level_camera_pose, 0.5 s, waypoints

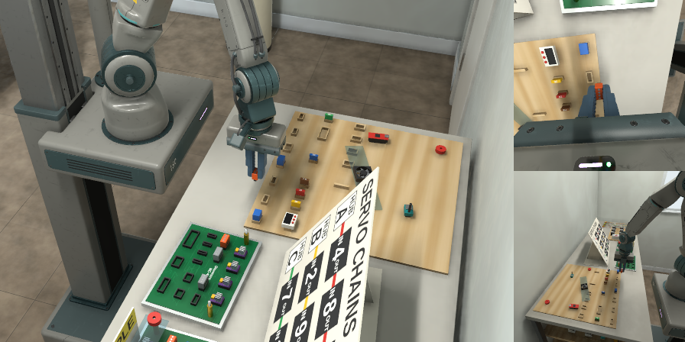R 2 897 992, 0 100 0, -95 0 32, 11. Base. Camera 1835, 0 67 74, 100 0 0
R501724498500600500405500532011 B500500500

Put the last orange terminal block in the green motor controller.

R482724451499600499406500533000
